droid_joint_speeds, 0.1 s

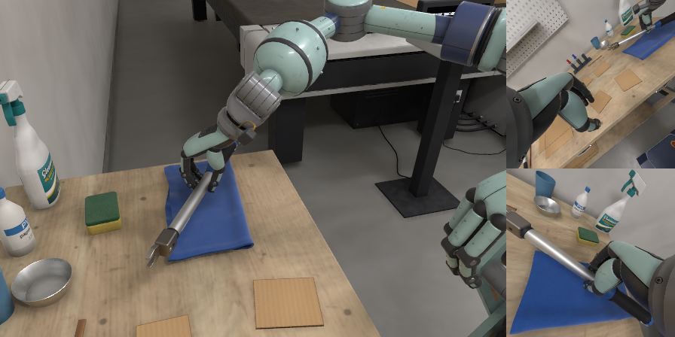R joints 99 49 -110 94 56 -67 83, 648 -314 84, 0 -1 -100, 90 -44 1, 13, tips 16 34 124, 21 63 125, 4 62 125, -13 63 121. L joints 98 44 -74 141 73 -97 84, 399 104 235, -1 0 -100, -98 17 1, 38, tips 15 -20 124, 21 -73 125, 4 -74 125, -13 -74 122. Torso joints 440. Camera 714 343 555, -20 -81 -55, -97 25 -1

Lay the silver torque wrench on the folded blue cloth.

[-0.08, 0.29, 0.02, -0.17, 0.18, 0.62, -0.96, 1.00, 0.000, 0.000, 0.000, 0.000, 0.000, 0.000, 0.000, 0.000, 0.000, 0.000, 0.000, 0.000, 0.00, 0.00, 0.00, 0.00, 0.00, 0.00, 0.00, 0.60, 0.000, 0.000, 0.000, 0.000, 0.000, 0.000, 0.000, 0.000, 0.000, 0.000, 0.000, 0.000, 0.000]
